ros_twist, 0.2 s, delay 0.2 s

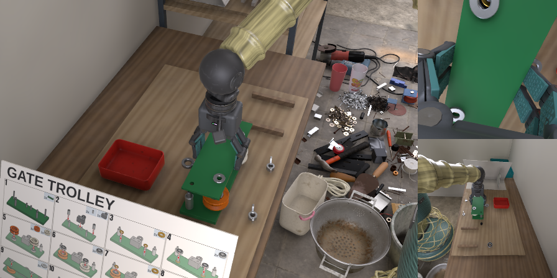R 622 64 92, 0 0 -100, 98 18 -1, 84. Camera 287 699 875, 35 -61 -72, -86 -50 1

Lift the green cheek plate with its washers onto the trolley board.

twist: {linear: {x: -0.007, y: -0.214, z: 0.015}, angular: {x: 0.00, y: 0.00, z: 0.00}}
gripper: {position: 0.060}
